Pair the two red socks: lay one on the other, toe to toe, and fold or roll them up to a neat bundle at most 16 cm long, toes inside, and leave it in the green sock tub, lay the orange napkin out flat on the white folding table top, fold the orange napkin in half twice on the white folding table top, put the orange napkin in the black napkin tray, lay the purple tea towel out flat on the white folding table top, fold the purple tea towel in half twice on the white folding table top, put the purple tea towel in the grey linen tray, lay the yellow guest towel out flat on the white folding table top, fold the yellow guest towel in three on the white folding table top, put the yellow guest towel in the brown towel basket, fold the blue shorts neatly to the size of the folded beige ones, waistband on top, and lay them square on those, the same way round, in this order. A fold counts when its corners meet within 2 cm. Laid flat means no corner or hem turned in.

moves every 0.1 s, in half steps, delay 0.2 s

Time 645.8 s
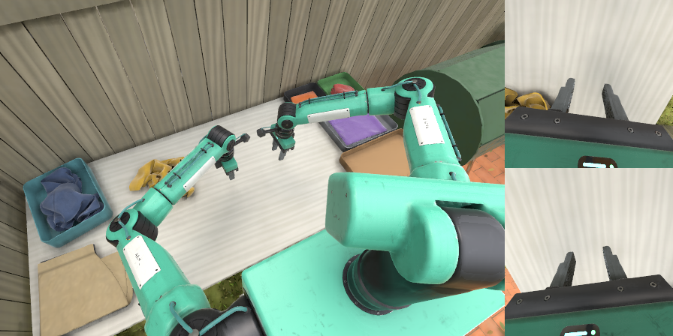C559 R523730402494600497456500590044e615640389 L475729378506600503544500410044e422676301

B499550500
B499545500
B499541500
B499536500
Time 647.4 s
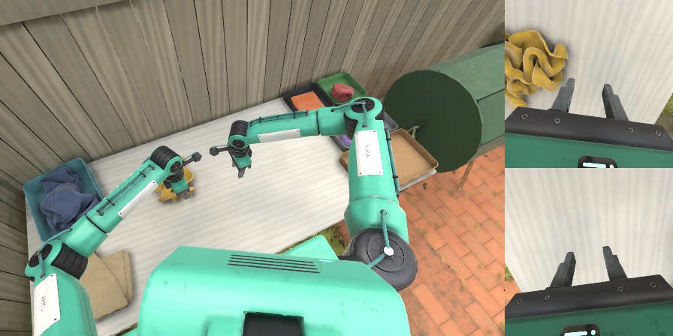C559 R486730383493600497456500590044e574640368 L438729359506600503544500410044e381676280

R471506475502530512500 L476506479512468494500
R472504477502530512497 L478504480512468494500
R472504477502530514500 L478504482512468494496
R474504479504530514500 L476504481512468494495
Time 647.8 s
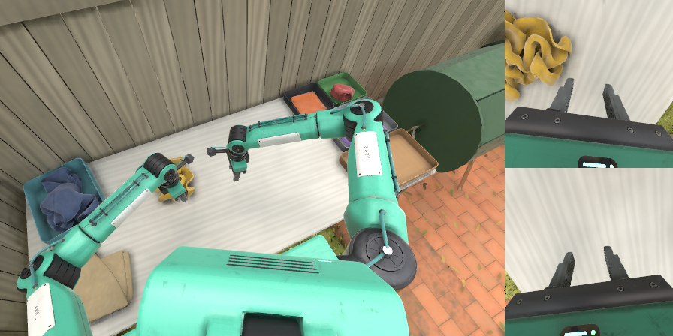C559 R481731379487599500472497596047e575642368 L434730356508599511560504420047e378679275

R474504479504530512500 L476508479512468494500
R474504479502530512500e492512500 L476506481512468494500
R472504479502530514500e490512500 L478506482512468494500
R474504481502530512503 L478506482512468494500
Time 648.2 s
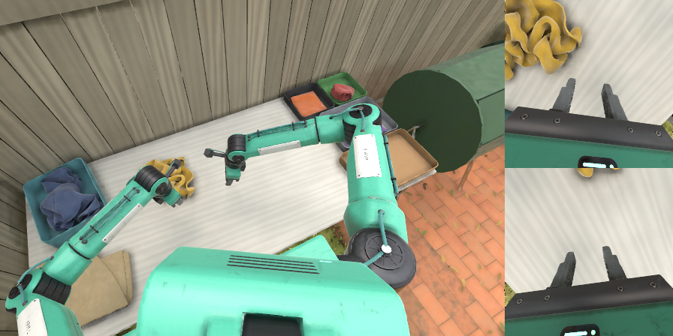C559 R476733375478597506495493600044e575645367 L429732353508597522578508438042e373683265

R474504479502530512500 L476506481512468494500
R474504479502530512495 L476508481510468494500
R474504479504530514500 L476508483510468494500
R474504479504530514500 L478506484512468496503
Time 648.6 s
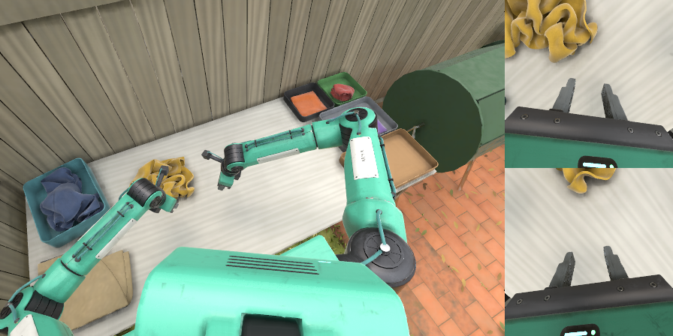C559 R470734371471595513518492598047e573648367 L424733349505595532591509459042e370687255

R476504481502528512500 L478504482512468496500
R474502483502528512500 L478504482512468494496
R474504481502530512500 L476504481512468494500
R474504479504530512500 L476504481512468494500
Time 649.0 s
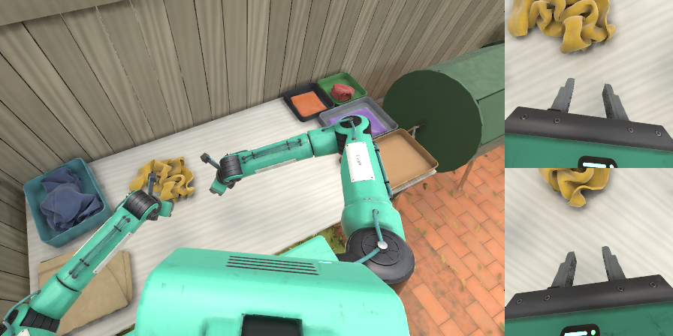C559 R465735368466592521539494592042e571654366 L419735346500592540598507482045e369690247

R474504481504530512503e476532493 L476504479512468496500e499512468
R474502481502530514500e474532493 L476504479512466496500e499512468
R476502479502530514496 L476504481512468494500
R478502480502528512500 L476504483510470494503
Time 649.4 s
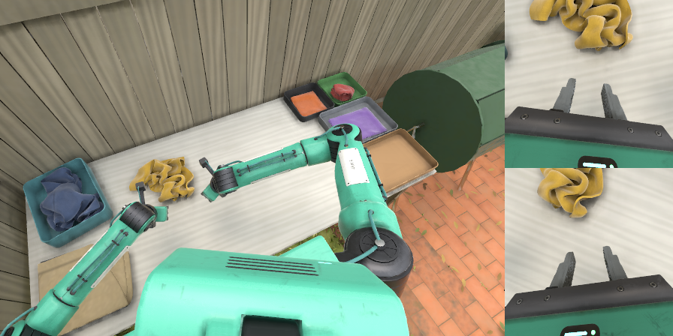C559 R459736364463588531559497580045e567662365 L414736342493588548600504507042e368694238

R486502488502518508500 L486502488506480498500
R496500496502506502500 L496500494504494500497
R502498500 L502498500502500500500
hold
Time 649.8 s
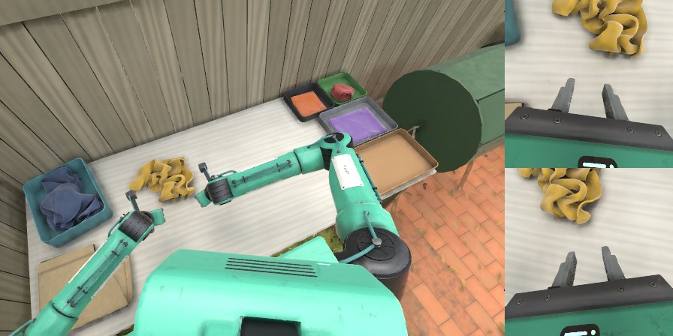C559 R455737361463585538572501569041e563669362 L410737339487585551597500525045e369696232

L502498498
hold
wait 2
L504502510502512500503
L508506522504526500496
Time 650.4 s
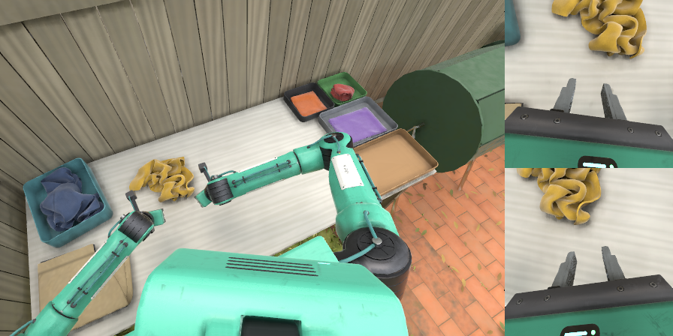C559 R455737361463585538572500570041e563669362 L410737339487585552597500525041e369696232

L507506526504532500500
L509504524504532500497
L512504522506530498500
L512506522506530498500
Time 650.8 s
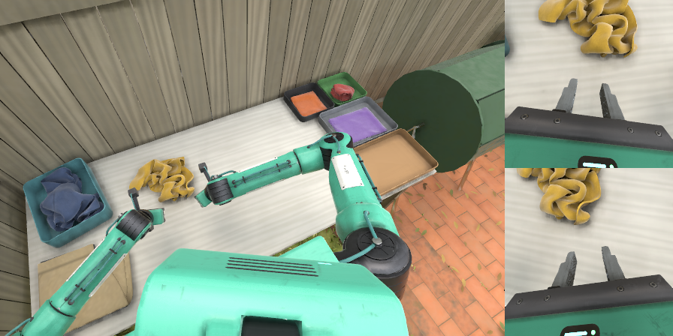C559 R455737361463585538572500570041e563669362 L411738343495584554600500510037e367695233

L511506524506532500500
L509506524504532500496
L509506524504532500500
L510506522504532498500
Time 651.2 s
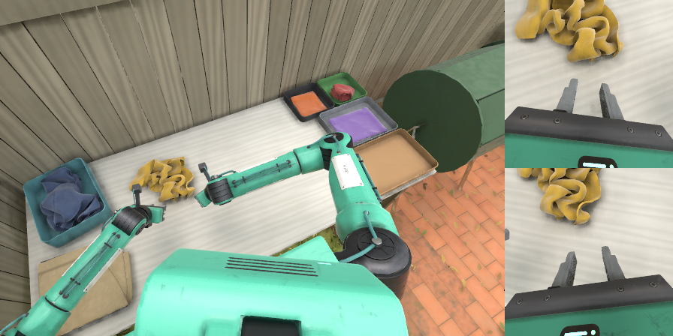C559 R455737361463585538572500570041e563669362 L413740349508582557599499487036e366692235

L510506522506530498500
L512506520506530498497
L516510522504532498500
L517514524502534498500
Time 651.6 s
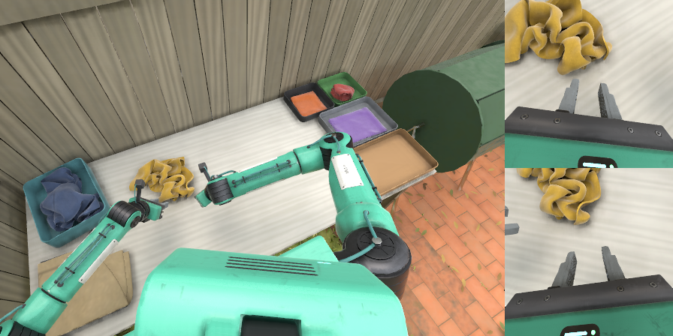C559 R455737361463585538572500570041e563669362 L415742354522580556593499464032e364689239

L519516526500534496500
L519518524500534496500e513492546
L518516522500532496500e517496544
L516514520500532496496e525502545
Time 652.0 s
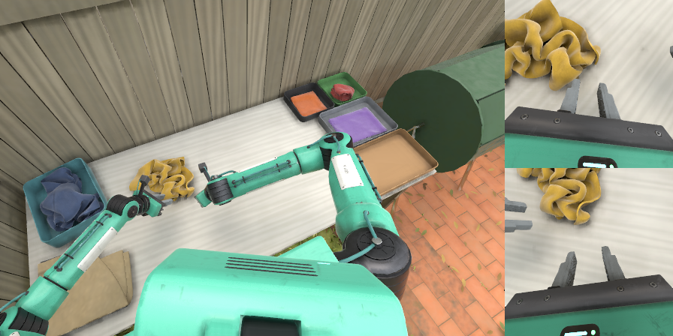C559 R455737361463585538572500570041e563669362 L418745360537578550582498442029e365687246

L518514522502534494500e531508547
L518516522502534496497
L518518522500534496500
L518516522500532496500
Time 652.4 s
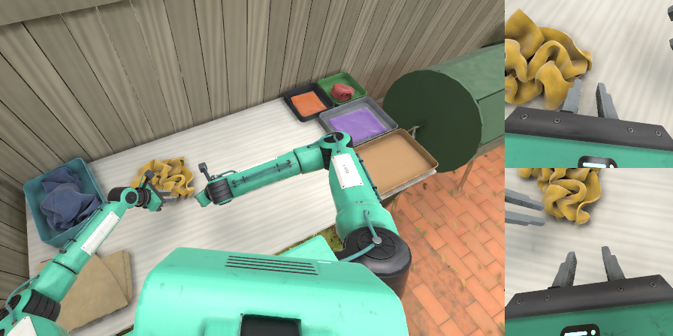C559 R455737361463585538572500570041e563668362 L422749365551576540565496424025e370687255

L520518516502520498500
L522520510
L522522506500500500500
L520520506
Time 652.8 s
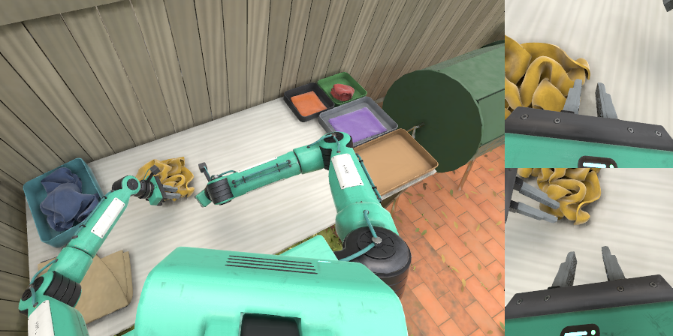C559 R455737361463585538572500570041e563669362 L425753370561574528547495412023e378689265

hold
L504502500
hold
hold
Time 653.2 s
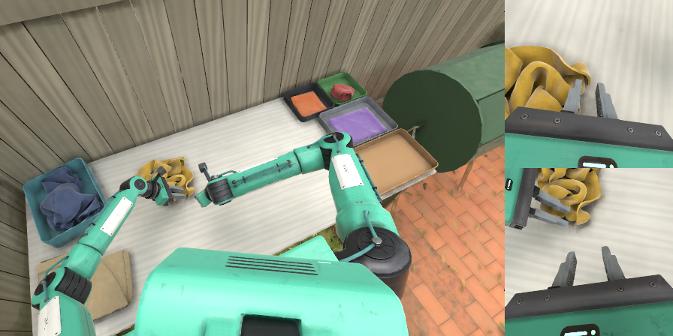C559 R455737361463585538572500570041e563669362 L429757371561574528547494412023e382691267

L510506492496500498500
L518516490490500496500
L522522496
L522524504
L522526506
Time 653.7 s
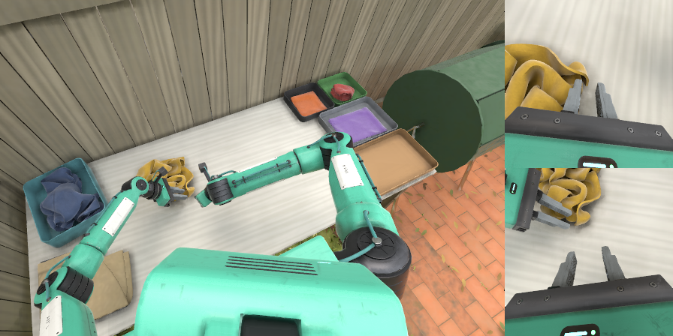C559 R455737361463585538572500570041e563669362 L431759371562574525547491412023e383691268

L520522506500500500491
L510514506
L504506506500500500487
L500502506
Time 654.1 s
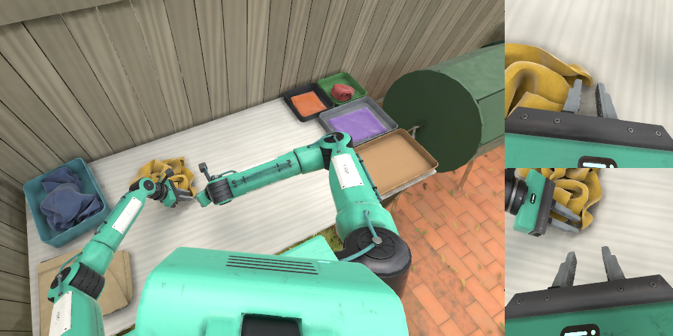C559 R455737361463585538572500570041e563669362 L435765372562574524547489412022e388694271

L498500506
hold
hold
hold
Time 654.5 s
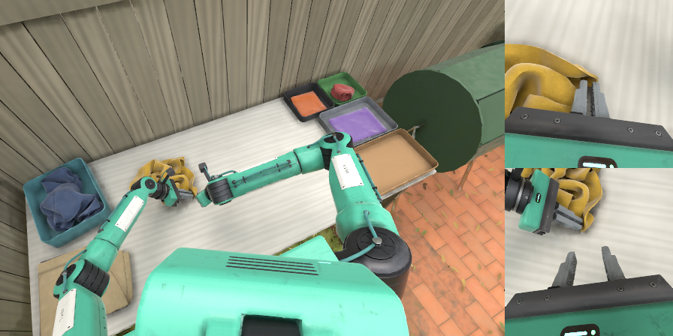C559 R455737361463585538572500570041e563669362 L435766374563574524547489412007e390694273

L500500498500500500493
hold
L500498496
hold
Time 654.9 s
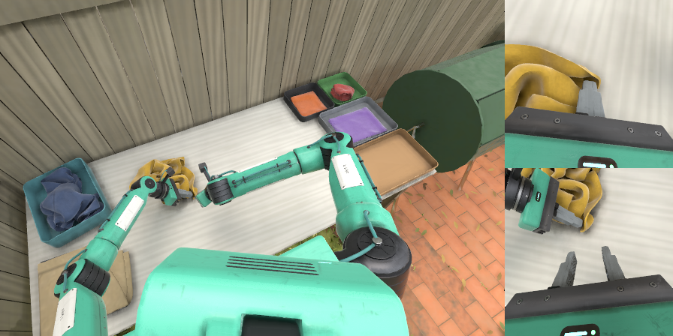C559 R455737361463585538572500570041e563669362 L435766374563574524547489412000e391694273

L502500496
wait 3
L502498496
hold
hold
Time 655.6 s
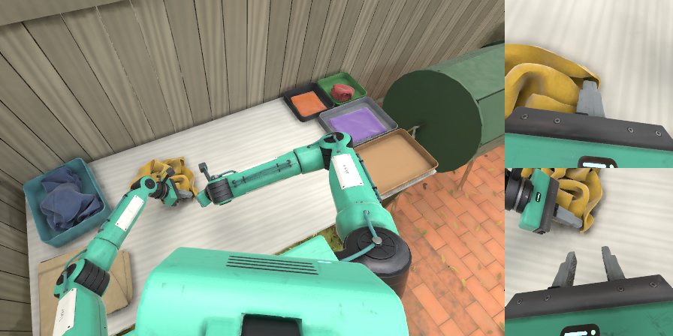C559 R455737361463585538572500570041e563669362 L435766374563574524547489412000e390694273

hold
R518496500502494502500 L494490494500500500514
R536496503502486502500 L488482490500500500509
R544496505504484504500 L484476488
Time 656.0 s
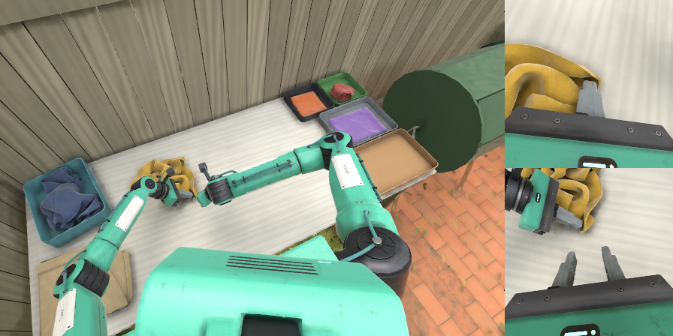C559 R455737361463585538571500570041e563669362 L435766374563574524547489412000e390694273

R544494507504482504500 L484476488500498502503e476486493
R550496507504478506500 L488474488500490508500
R554498509504476508500e574470492 L492474488500480514504
R560498507504474508500e576466488 L496472484498476518500
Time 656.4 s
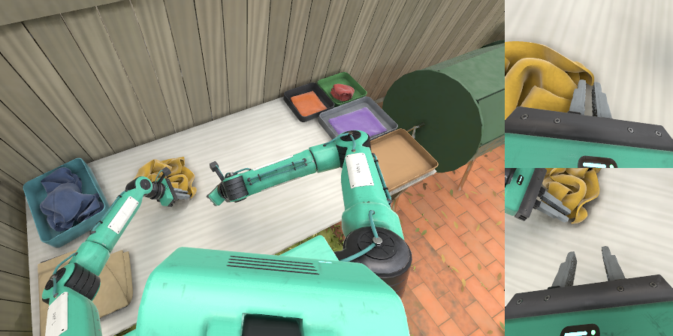C559 R464736363456583535562500579041e574666362 L432761372561575525548490413011e385692270

R562496509506474508500e576464482 L496470484498476518503
R562496507506474508500e574464480 L494470486500478518500
R560498507504474508500 L496474486498476516500
R546500507502480506500 L498484494494474512500
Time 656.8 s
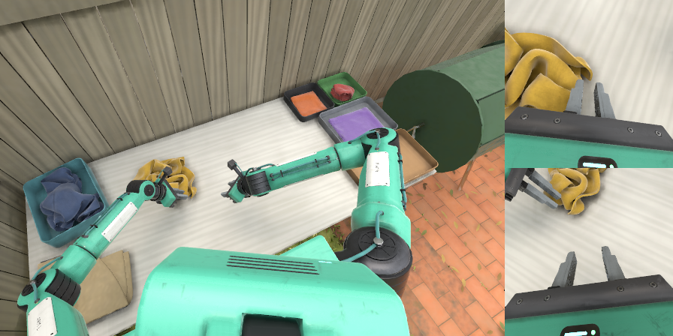C559 R477736365445579528546500589041e591659359 L431756369546582534563496423018e377687265

R530502507502488504500 L502492500488472506500
R522502508502490504500 L506498504484472504500
R522502508500490502500 L506498504484472504503
R522500506500492502500 L506496502486472504500
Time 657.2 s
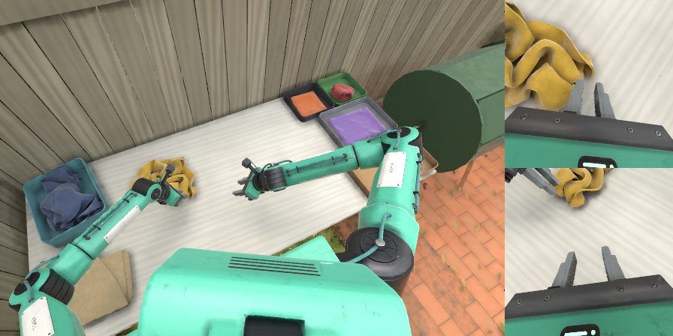C559 R486736367438576522534500594041e603653355 L431753368533587536578497437018e374684265

R520500504500492504500 L506496500486472504500
R520500504500490504500 L508496500484472504500
R522500504502490504500 L506498500484472506503
R522500504502490504500 L506498500484472506500
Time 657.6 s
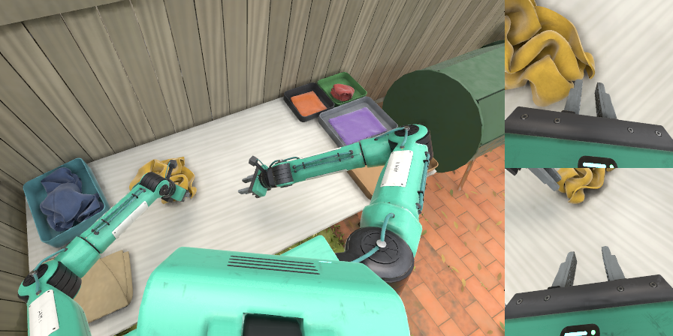C559 R491737369435574518527501596041e606649354 L432753369523592532589493455021e377684270

R522502502500490504500 L506496500486472504500
R520500504500492504500 L506494500486472504500
R520500504502492502500 L504496500484472504500e523492531
R520500504502490502500 L508496500484472504500e525490531
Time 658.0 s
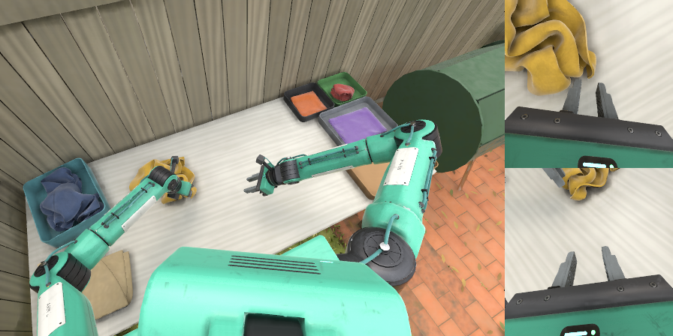C559 R496737371432572513520501598041e609645353 L434752370514596525597492475024e382684275

R520502504500490504500 L508496498486472504504
R520502504500490504500 L508496498486472504500
R522500502502490504500 L508496498484472504500
R522500504502492504500 L508494498484472506500
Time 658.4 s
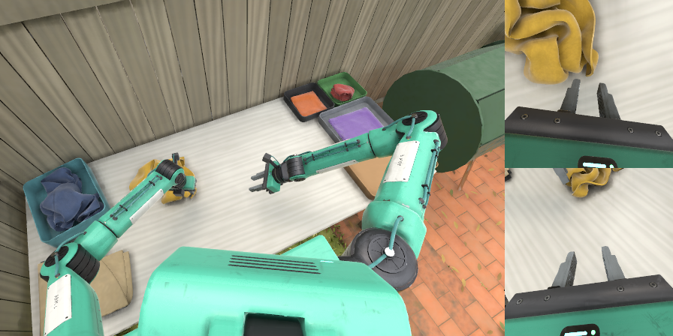C559 R500738372429570509513501599041e608638355 L435752370507598516600493497028e386682280

R522500504500492502500 L508494498486472506500
R520498506502490502500e486478510 L508494498486472504500
R520500504502490504500e502496500 L506496498486474504505
R514502500e502502500 L502498498490484502500
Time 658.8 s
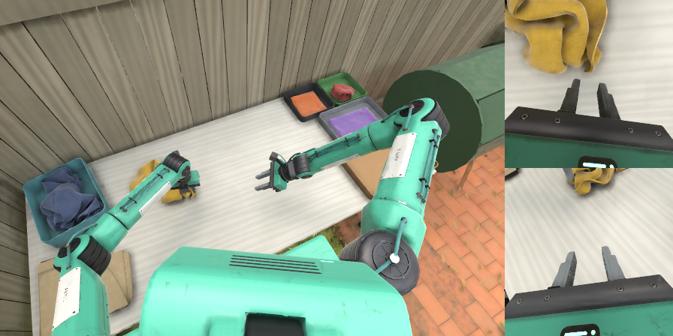C559 R505738374427568504506500600041e604630357 L437751371501600505598498518028e392682285

Re498500502 L502496498
L498498498500500500497
R498498496 L498498498
hold
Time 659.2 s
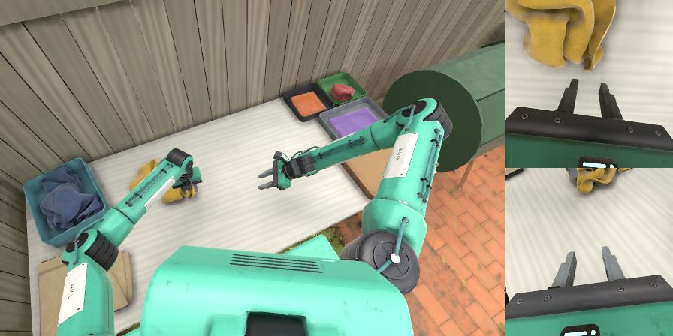C559 R508738375426567502503500600041e605630356 L438751371500600499596500528033e396681288

hold
hold
L498502496512508500500
L494506492522518498503
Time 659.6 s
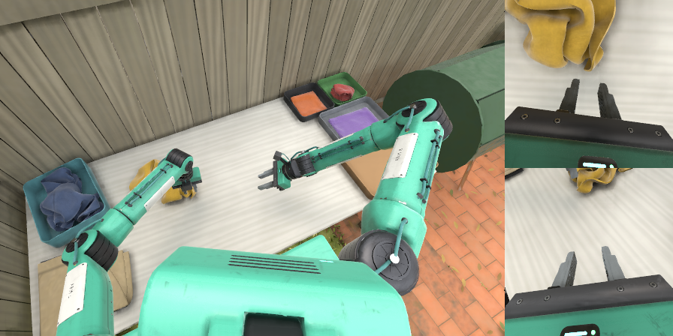C559 R507738375426567502503500600041e605630356 L438751371500600500596500528030e396681288

L492506488526522499500
L494504492528522499495
L496504494528524497500
L498506494526524497500
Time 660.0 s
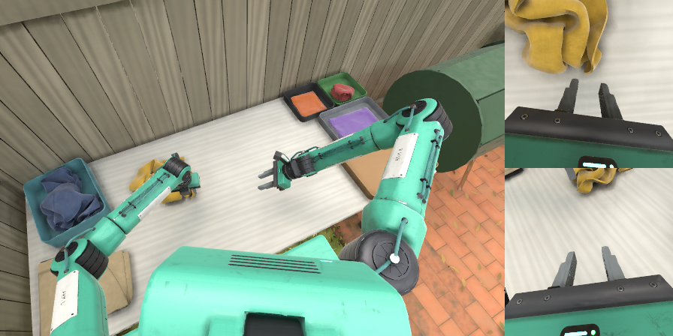C559 R507738374426567502503500600041e605630356 L437752370501599515599496516033e391683283

L498504494526522499500
L498504492526522499500e471506465
L498504490526522497500e471506463
L498502492526522497500e475508463
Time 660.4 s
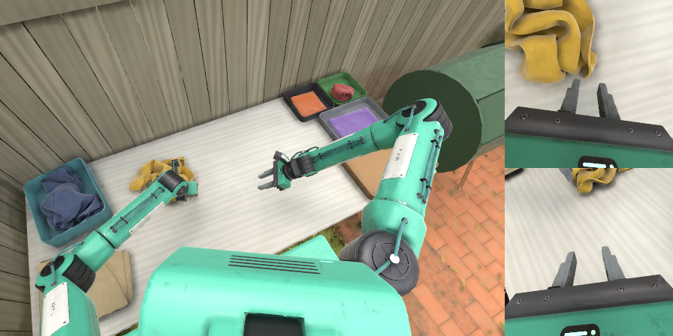C559 R508738375426567502503500600041e605630356 L437754369507594533600494497028e384686275

L498502492526522499503e477508463
L498504490528522499500
L498502490528522499494
L498502490526522497500
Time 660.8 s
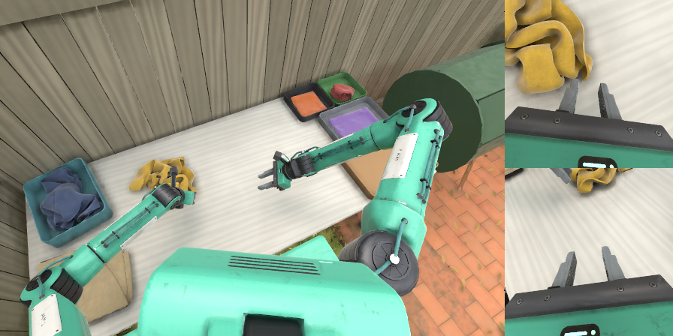C559 R507738374426567502503500600041e605630356 L436755368515586549598495480031e378687267

L498502490526522497500
L498504492524520499500
L506516504516512498500
L512524518
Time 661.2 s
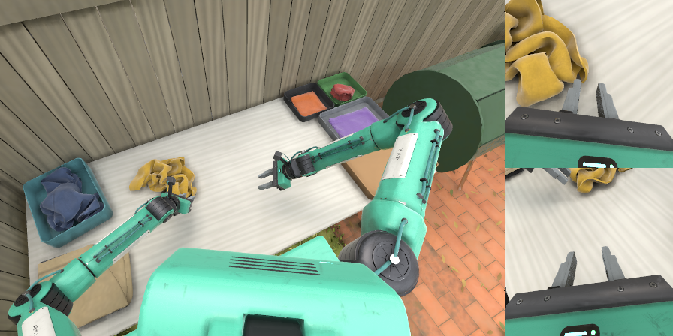C559 R507738374426567502503500600041e605630356 L436755366525575561593499463025e373689258

L512518516502502500500
L504506504
hold
hold
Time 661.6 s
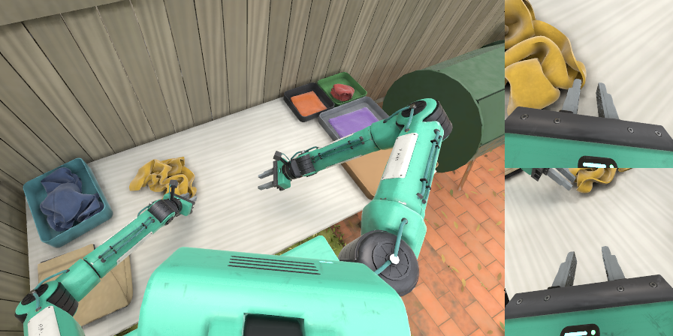C559 R508739375426567502503500600041e605630356 L438760369528572564591500459025e375691259

hold
L502510512
L507522524500500500497
L509526528500500500507
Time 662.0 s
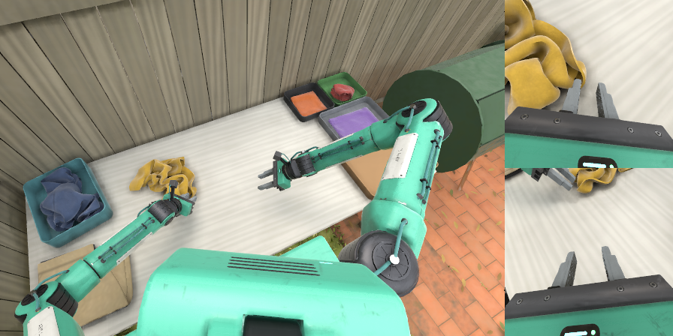C559 R507738374426567502503500600041e605630356 L438760369528572564591500459025e375691258

L507524524500500500492
L502514514
L496504506500498500494
L492498502
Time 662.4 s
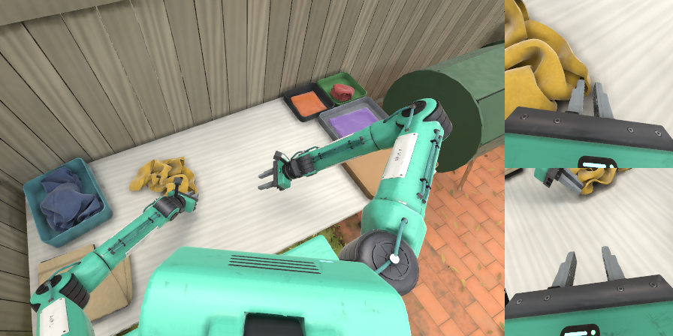C559 R508739375426567502503500600041e605630356 L440765375528572563591500459014e380692264

L494498500500500500497
hold
L500498498500500500506
hold
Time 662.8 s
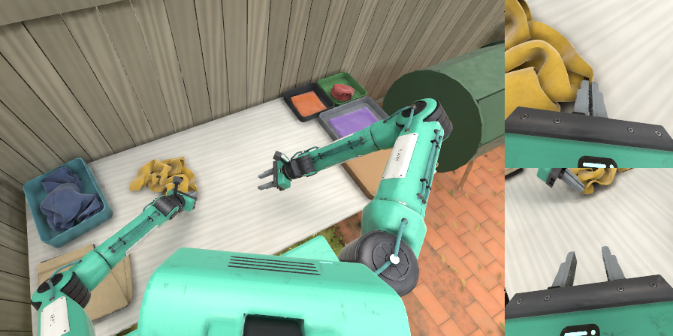C559 R507738374426567502503500600041e605630356 L438766376528572563592500460003e381692265

L500498496500500500495
hold
hold
hold
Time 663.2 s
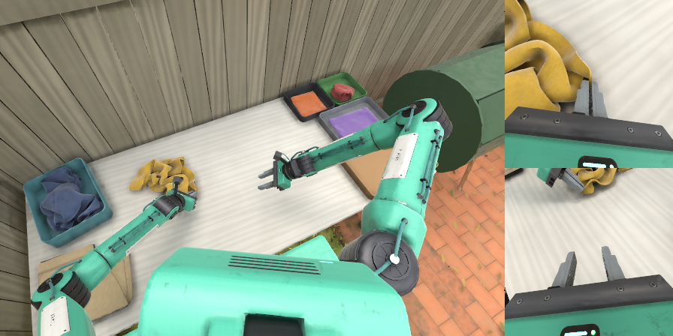C559 R507738375426567502503500600041e605630356 L438766376528572563592500460003e381692265

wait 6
L498484498500502500500
L494470498498504502500
L492464498496506502500
L490462498494506502500e480460520
L492454500494508502500e478452522
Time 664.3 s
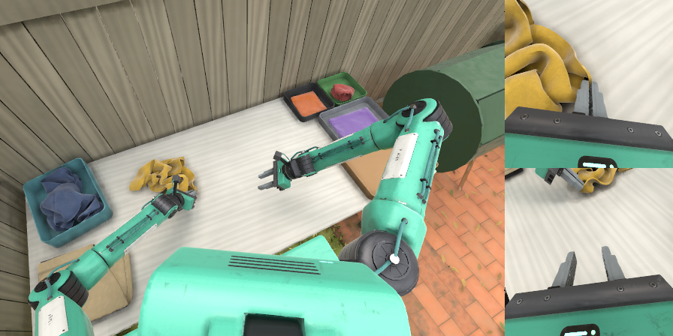C559 R507738375426567502503500600041e605630356 L438763376528573563591500459003e379690265

L492442504496510502500
L490438504496512502500
L488436504496514504500
L488438502496514504500
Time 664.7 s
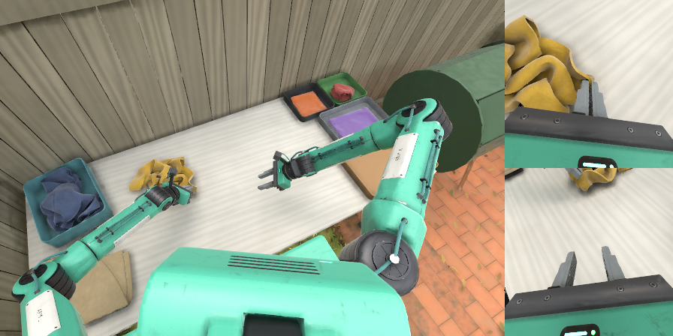C559 R507738375426567502503500600041e605630356 L436754377530575558589500454003e374681269

L488438502494512502500
L486438502494512502500
L488436502496512504500
L488436504496512504500e490458514
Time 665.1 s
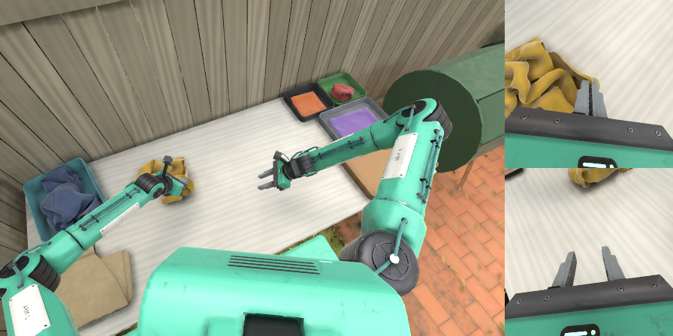C559 R507738375426567502503500600041e605630356 L434741378534578552584500446003e370671271

L490438504496512502500e494458516
R502494498500496502500 L494432498496514502500
R504492500500492506500e496498504 L500428492496512502500
R504492500500492508500e500504500 L502426488496512504500
